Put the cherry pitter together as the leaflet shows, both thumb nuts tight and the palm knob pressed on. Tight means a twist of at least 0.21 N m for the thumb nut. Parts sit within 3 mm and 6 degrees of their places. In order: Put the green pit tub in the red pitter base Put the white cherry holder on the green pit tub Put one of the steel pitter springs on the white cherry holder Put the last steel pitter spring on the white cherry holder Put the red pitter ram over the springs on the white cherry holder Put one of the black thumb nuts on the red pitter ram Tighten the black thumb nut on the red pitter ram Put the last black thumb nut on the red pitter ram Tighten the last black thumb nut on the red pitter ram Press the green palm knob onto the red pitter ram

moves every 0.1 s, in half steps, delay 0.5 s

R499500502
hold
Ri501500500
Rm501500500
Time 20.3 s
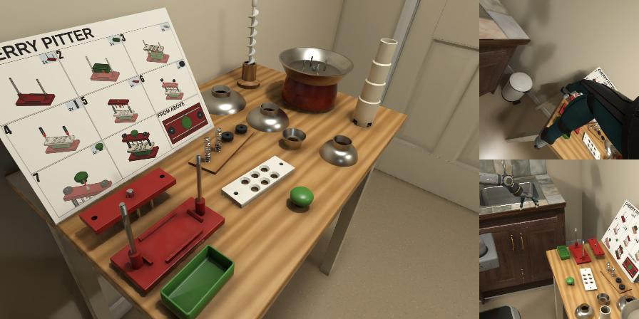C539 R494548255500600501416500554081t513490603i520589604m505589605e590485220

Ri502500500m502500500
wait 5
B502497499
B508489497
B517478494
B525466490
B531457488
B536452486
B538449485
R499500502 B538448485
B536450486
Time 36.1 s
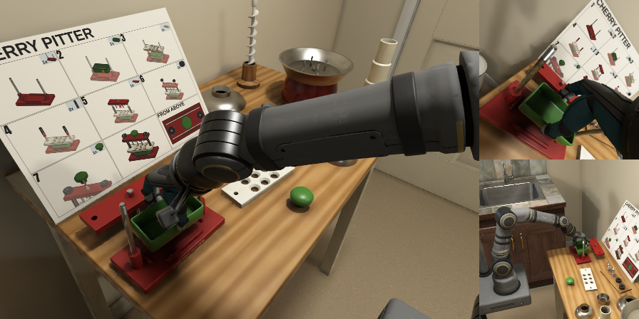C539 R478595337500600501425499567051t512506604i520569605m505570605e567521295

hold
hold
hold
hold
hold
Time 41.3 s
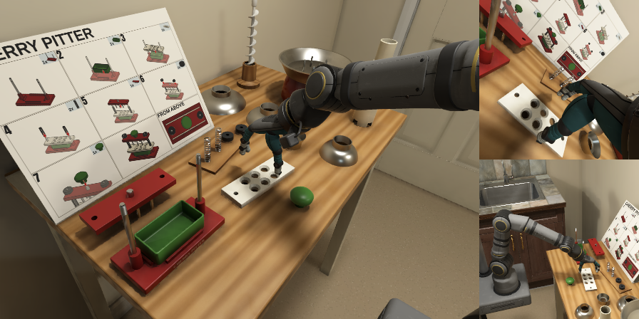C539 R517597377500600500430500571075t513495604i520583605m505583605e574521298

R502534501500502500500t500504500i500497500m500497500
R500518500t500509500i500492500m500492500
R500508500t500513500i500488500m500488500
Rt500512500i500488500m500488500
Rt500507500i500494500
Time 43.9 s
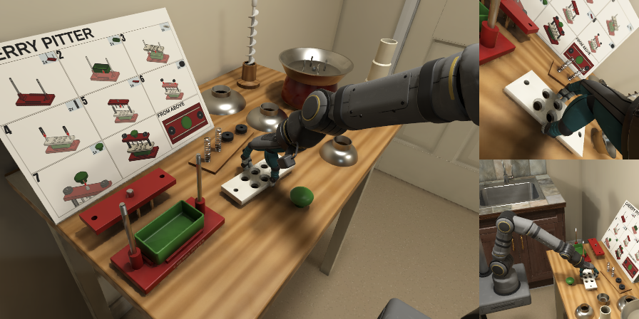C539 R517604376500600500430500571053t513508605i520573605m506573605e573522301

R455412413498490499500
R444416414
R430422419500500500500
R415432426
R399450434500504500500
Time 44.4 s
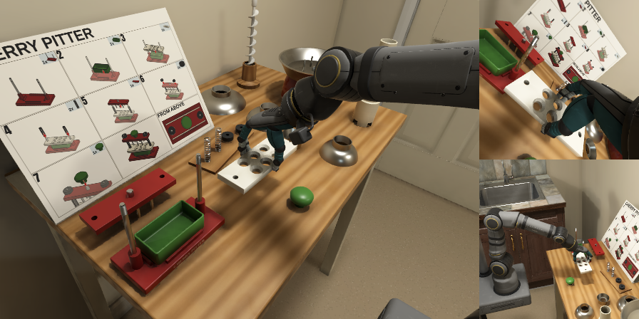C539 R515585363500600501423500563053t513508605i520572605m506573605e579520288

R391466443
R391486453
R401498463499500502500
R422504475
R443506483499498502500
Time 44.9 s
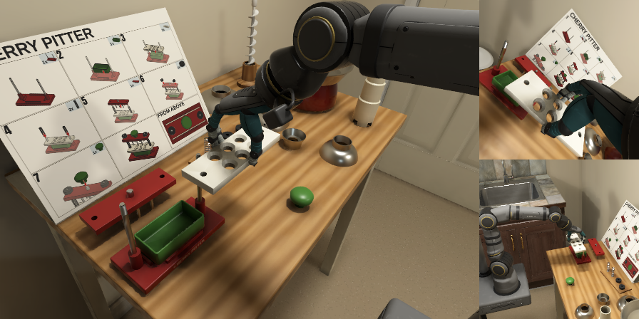C539 R501569346501600501421500562053t513508605i520572605m506573605e581520280

R468504489
hold
hold
hold
R500498503
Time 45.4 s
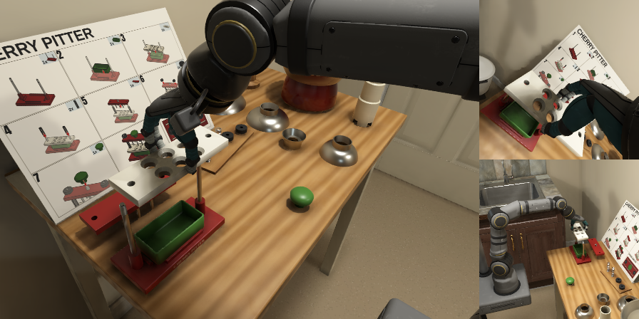C539 R480567337501600500422501562053t513508605i520572605m506573605e573520290

hold
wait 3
R502502501
R502506501
R503510502
R502514504502502501500
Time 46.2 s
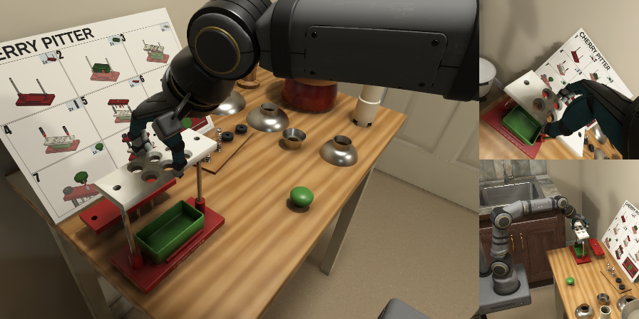C539 R478567336500600500421500562053t513508605i520572605m506573605e572520291

R502514504
R502514501
R502514501
R500514500
R502514501
R500512500
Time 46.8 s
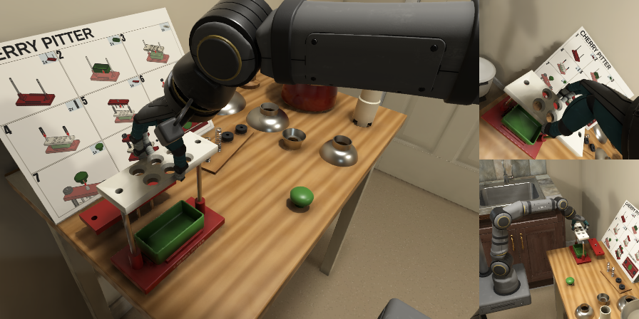C539 R479570337500600501422500562053t513508605i520572605m506573605e572520291

R500510503
hold
hold
hold
R500500500
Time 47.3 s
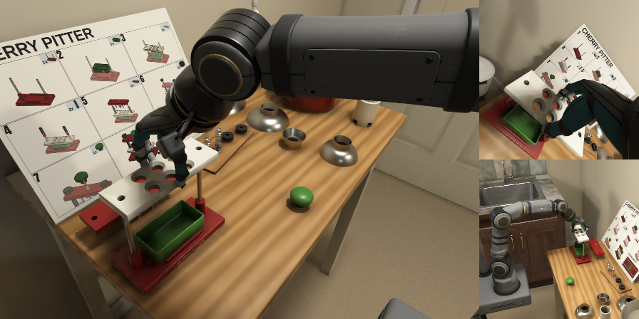C539 R479573336500600501422499563053t513508605i520572605m506573605e572520291

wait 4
R499502502498500499500
R499506502498500496500
R497510500499500494500t502523496i500488499m499488498
R497512500500500493500
R497514500
R499514502
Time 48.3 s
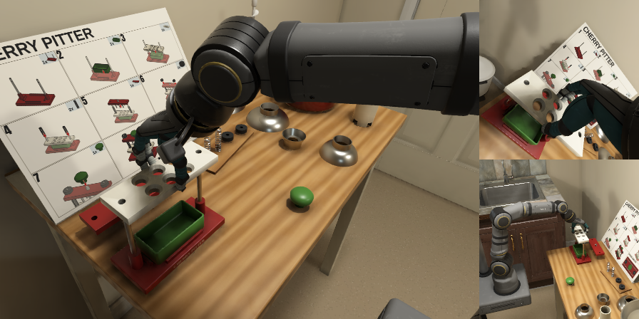C539 R479574336500600501422499563053t513508605i520572605m506573605e572520291

R502512501500500500500
R502512501500500503500
R502512501498500506500
R502510501498500506500
R502508501498500506500
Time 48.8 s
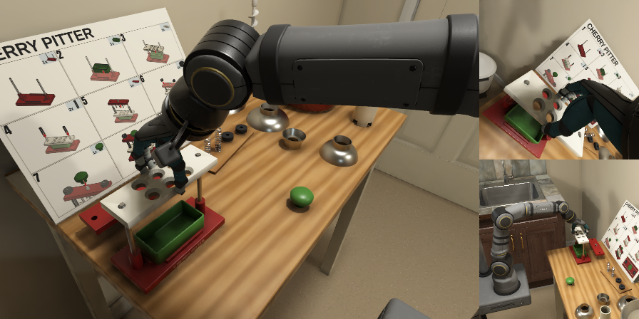C539 R478576336504600500422503563053t513507604i521572605m505573605e570521293

R502504501
hold
hold
R500518500
R500536500
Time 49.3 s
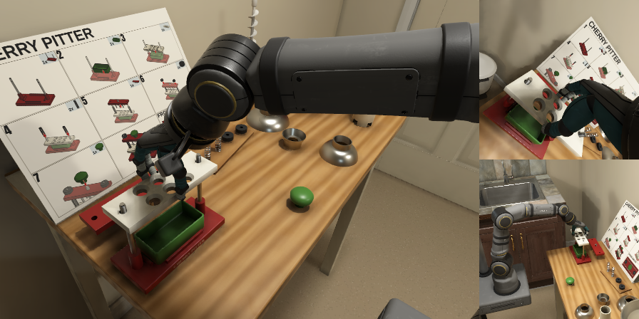C539 R478579336501600500422501563053t513507604i521572605m505573605e571520292

R499558502
R499570502
R500570500
R502564501
R502548501
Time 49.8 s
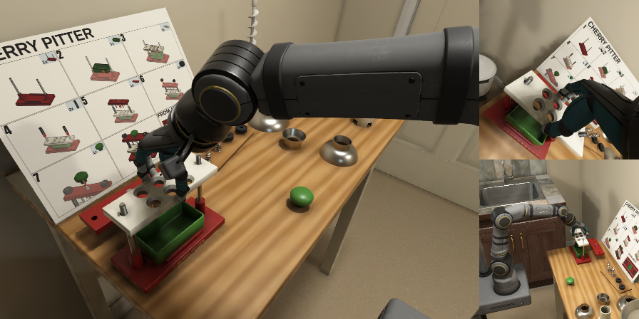C539 R478579336500600500422500563053t513507604i521572605m505573605e571520292

R502534501t502517498i499491500m499491499
R500520500t501506500i500497500m500497500
Rt500499500i500501500m500501500
Rt500499500i500501500m500501500
Rt500499500i500502500m500502500
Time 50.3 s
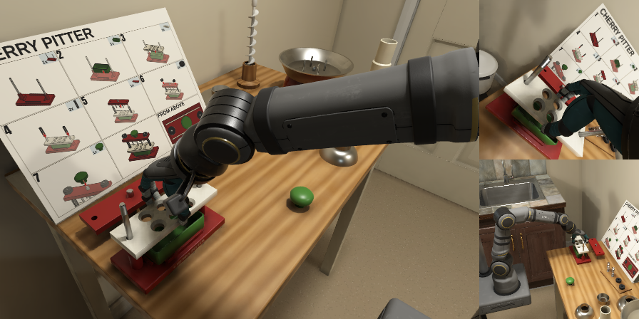C539 R478594336500600500422500563053t513507604i521572605m505573605e569521295

Rt500498500i500502500m500502500
Rt500493500i500506500m500506500
Rt500492500i500507500m500507500
Rt500494500i500504500m500504500
Rt500498500
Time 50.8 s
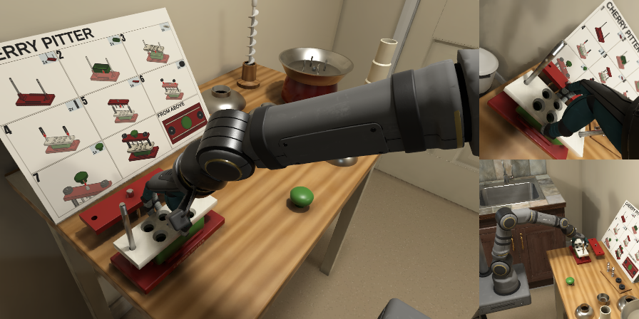C539 R478597336500600500422500563057t513505604i521575605m505575605e568521296

Ri499499500
R500488503t500501500
R500470503
R497454510t500506500i500495500m500494500
R490446520t500511500i500489500m500489500
R480446545500498500500t500512500i500488500m500488500
R469448574500496500500t500512500i500488500m500488500e480514552
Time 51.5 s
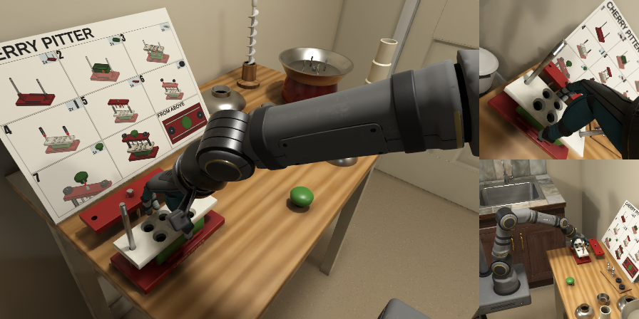C539 R478598336500600500422500563070t513498604i521580605m505580605e568521296

R467458600500492500500t500501500i500499500m500499500
R474470617500492500500t500508499i500496499m500496499
R494486624500490500500t500502500i500496500m500496500
R520502626502488501500t500504500
R543514625502488501500t500503500i500498500m500499500
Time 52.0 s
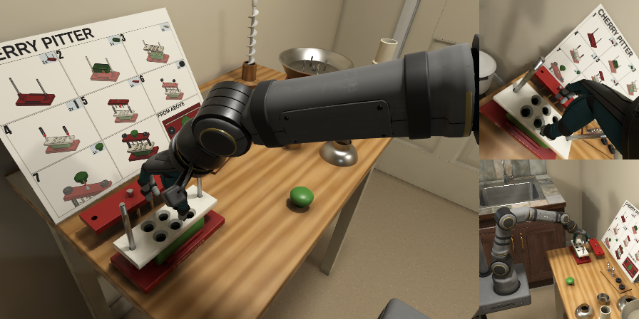C539 R476588340500600500422500562049t513508605i520569605m505570605e567522298

R558518624502488501500t501512498i500495499m500495499
R562518615502488501500t500501500i500499500m500499500
R562518605500490500500t500507499i500495500m500495499
R552516585500492500500t499495501i500502501m500501501
R539514565500494500500
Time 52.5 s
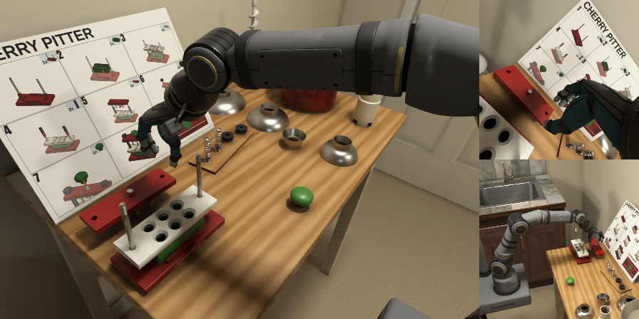C539 R473584362501600500418501557037t513514604i520563605m505564605e563527311

R525508540i500503500
R512504521t500498500
R504502508
hold
R500500500
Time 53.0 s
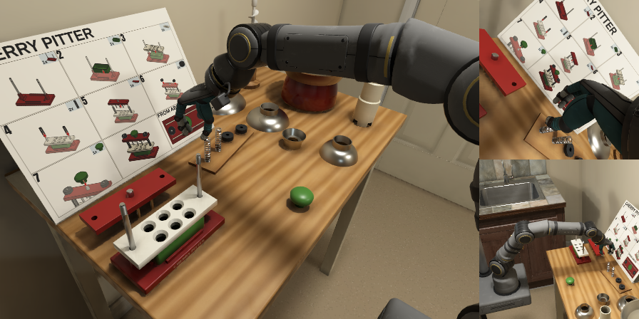C539 R485587385500600500414500550026t513521604i520559605m505560605e567533323

hold
hold
hold
hold
hold
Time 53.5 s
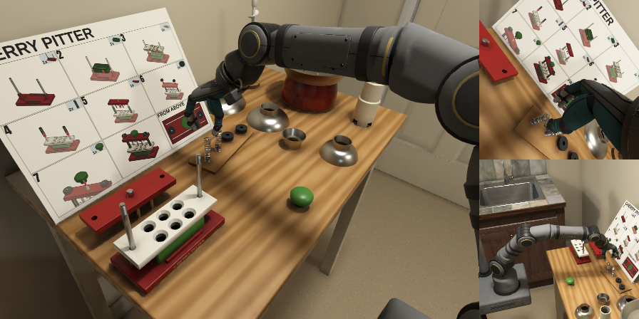C539 R488589390500600500413500549033t512517604i520562605m505562606e568535326

R504516501
R507532500
R509544501
R507542500502500501500t500503500i500498500m500497500
R504534501t500505500i500495500m500495500
R503524500m500494500
R500514500t500504500i500495500m500494499
Rt500504500i500495500m500494499
Ri500495500m500495500
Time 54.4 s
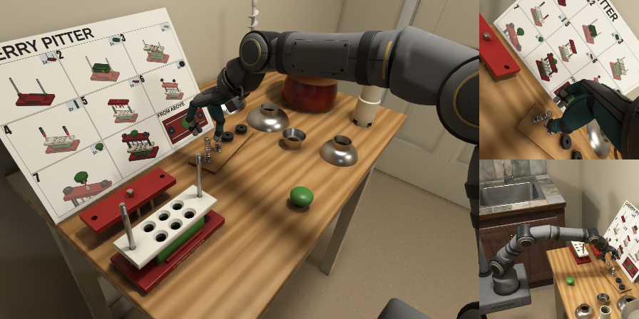C539 R489593390500600500413500549033t512517604i520562605m505562606e568535327

Rt500504500i500495500m500496500
Rt500504500i500495500m500496500
Rt500504500i500495500m500496500
Rt500504500i500496500
Rt500504500
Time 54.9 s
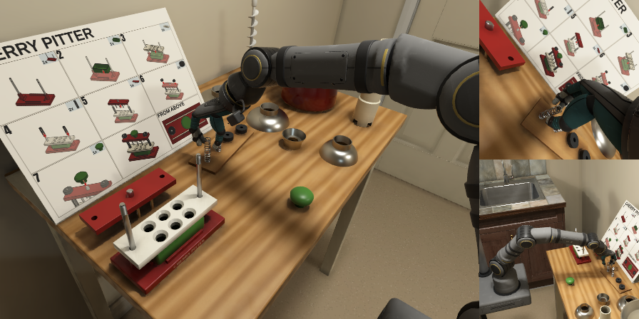C539 R490598390500600501413500549019t513523604i520555605m505553605e569535327

Rt500503499m500499499
Rt501509497i499496498m500496498
Rt501514495i499493497m500493496
hold
R500488500t501513496i499493498m500493497
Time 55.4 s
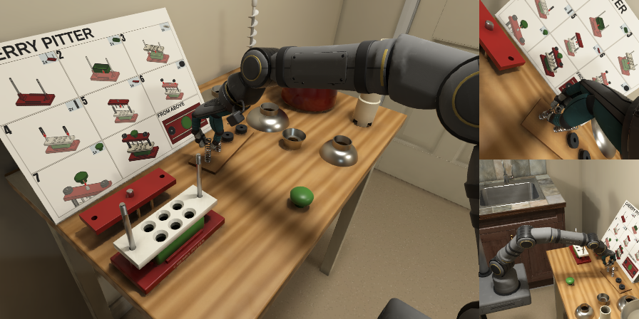C539 R490598390500600501413499549010t513527605i520549606m505549606e569535327

R500472500
R498456499
R498448493
R492444477i498493497
R487442451
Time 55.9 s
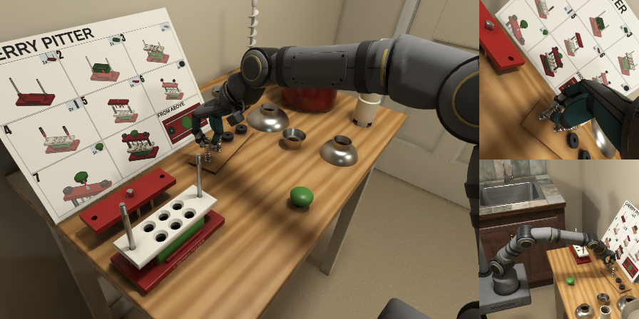C539 R490598390500600501413500549006t513529604i521548605m505548605e569535327

R478440425
R471440404e507464443
R466440394e506466438
R464442390499500502500
R464444387
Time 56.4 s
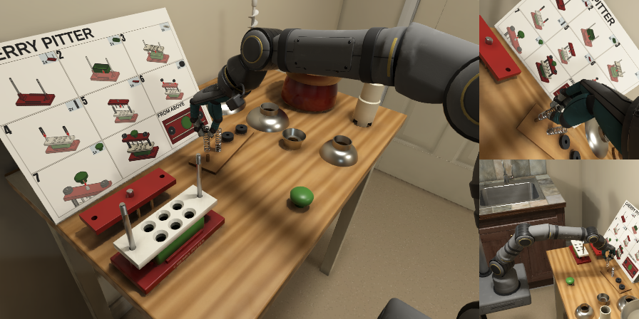C539 R489587387500600501413499549006t513529604i520548605m506548605e569532323

R462444386
R462444386
R463444384502500501500
R463444384500500503500
R463446381502500504500
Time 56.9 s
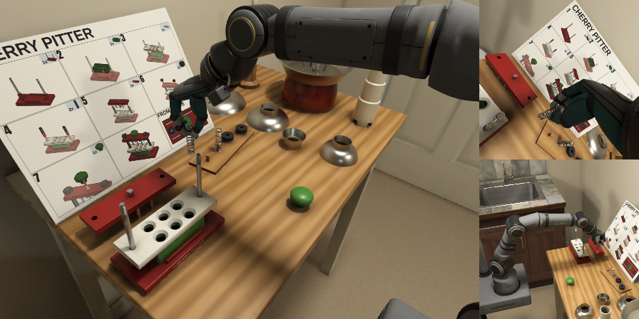C539 R482575365499600501413499549006t513529604i520548605m506548605e570525310

R464450390
R467454396500500503500
R472460416500500503500
R479470437500500503500
R488480462500500503500
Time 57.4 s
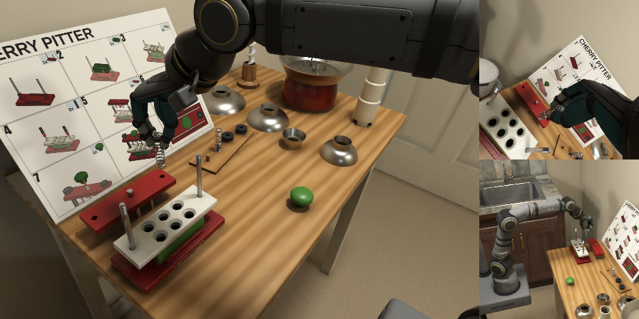C539 R474564341498600502413497549006t513529604i520548605m506548605e570521298

hold
hold
hold
R499500502
hold
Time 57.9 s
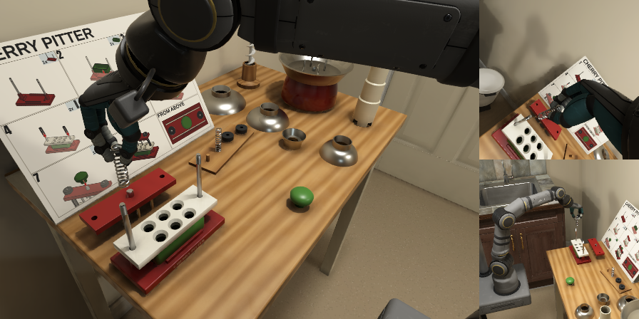C539 R469556325496600503413495549006t513529604i520548605m506548605e570521294

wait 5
R500506500501500498500
R500510500
R498514499504500498500
R497514500
R497514500
R499516502501500498500
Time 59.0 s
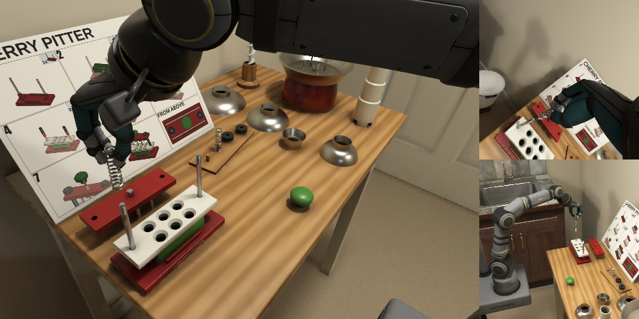C539 R468556323495600503413495549006t513529604i520548605m506548605e570521293

R500516503
R500514503
R500514503
R500514500
R500514500
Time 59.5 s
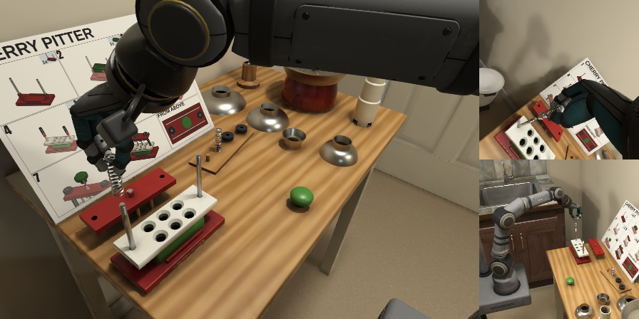C539 R468559323496600505413495549006t513529604i520548605m506548605e569521293

R500512500
R500512503
R500512503
R500512503
R502510501
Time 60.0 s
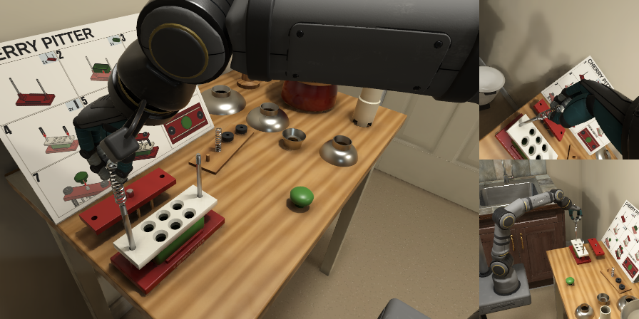C539 R468562323497600505413495549006t513529604i520548605m506548605e569521293

hold
hold
hold
R500520503501500498500
R500540503
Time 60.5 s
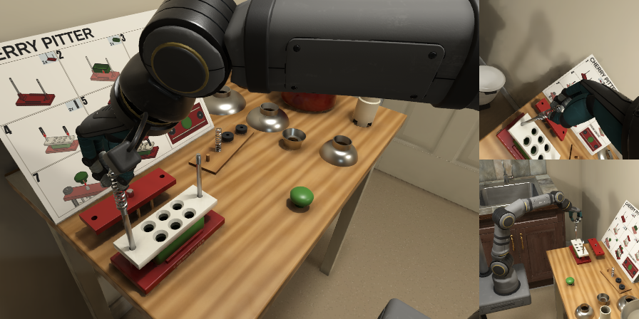C539 R468565323497600505413495549006t513529604i520548605m506547605e570521293

R499564502
R499576502
R499576502
R500570500
R502556501
R502540501t500509497i499496499m499495498
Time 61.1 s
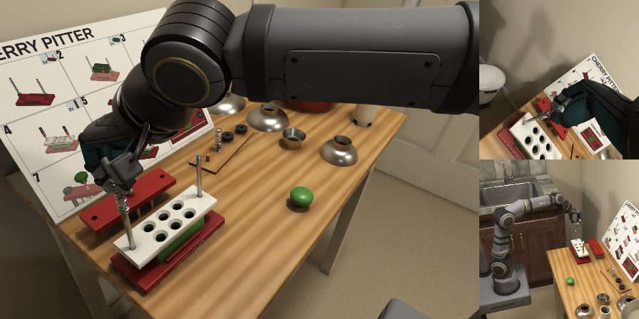C539 R468569323498600506413495549006t513529604i520547605m506547605e569521293

R502522501t500503499i500499499m500498499
Rt500499500i500501500m500501500
Rt500498500i500501500
R499500502t500498500i500502500m500502500
Rt500498500i500502500m500503500
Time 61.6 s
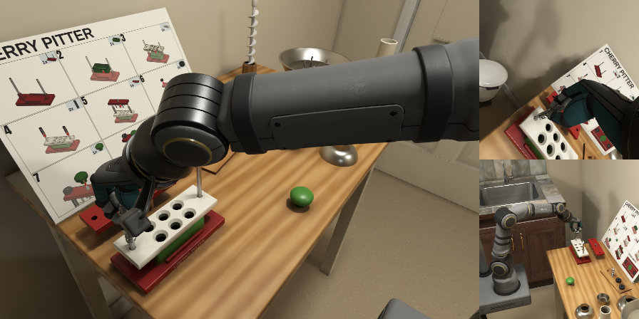C539 R468582323498600505413495549006t513529604i520547605m506547605e568521295

Rt500494500i500507500m500508500
Rt500492500i500509500m500510500
hold
Ri499505500
hold
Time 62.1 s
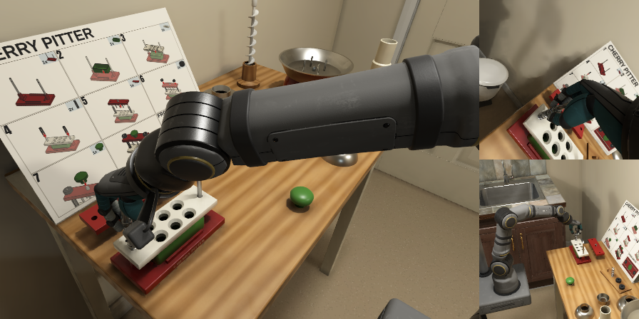C539 R468585323498600506413495549011t513527604i521550605m505550605e568522295

R502488501
R502470501
R502448501t500497500i500503500m500503500
R500432500
R503428512
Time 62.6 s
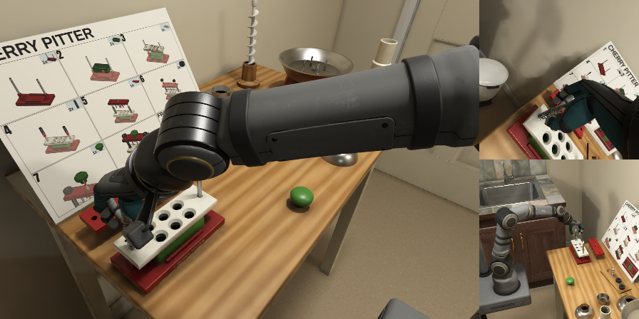C539 R468585323498600505413495549028t513519604i520559605m505559605e568522295

R508436533
R518448563498500499500
R526462593
R534478614497500498500
R537494626
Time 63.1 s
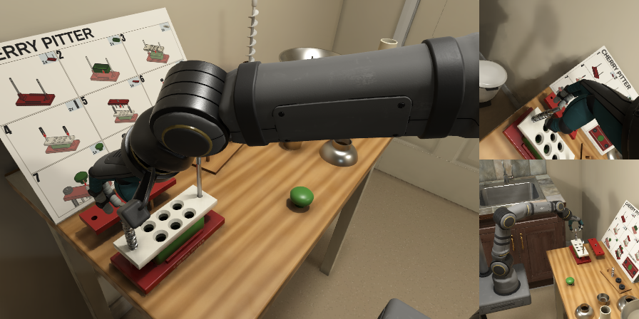C539 R468575323497600505413495549033t513517604i520562605m505562605e569521294

R537512629e500510554
R539526627497500500500
R540536625
R544542623498500499500
R546544620498500499500
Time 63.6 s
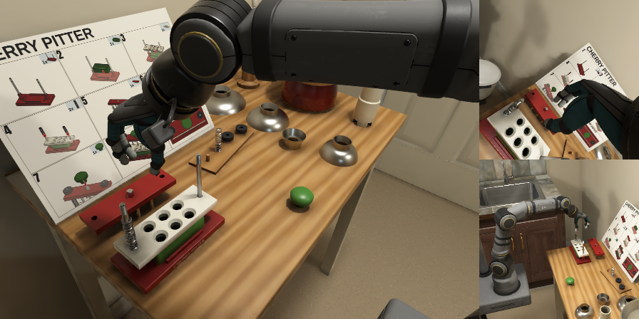C539 R473568341499600504413497549034t513516604i520562605m505562605e569522298

R549546620498500499500
R549548620498500499500
R547548619498500499500
R546546613
R543542603498500499500
